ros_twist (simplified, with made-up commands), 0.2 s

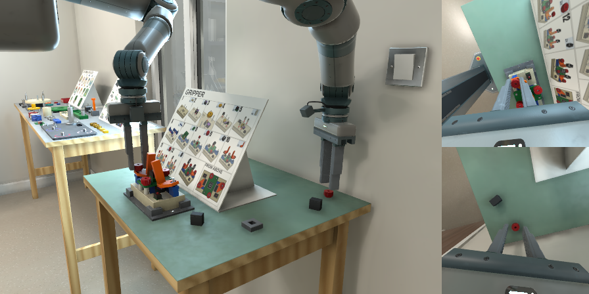R 725 -251 43, 0 0 -100, 39 92 0, 40. L 311 46 90, 0 -1 -100, 98 -18 0, 23. Base. Camera -1 -801 367, 55 80 -25, 83 -56 0

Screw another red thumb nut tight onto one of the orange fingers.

right_twist: {linear: {x: 0.000, y: -0.002, z: -0.001}, angular: {x: 0.00, y: 0.00, z: 0.00}}
right_gripper: {position: 0.040}
left_twist: {linear: {x: 0.003, y: -0.005, z: 0.000}, angular: {x: 0.00, y: 0.00, z: 1.01}}
left_gripper: {position: 0.038}
cmd_vel: {linear: {x: 0.000, y: 0.000}, angular: {z: 0.00}}
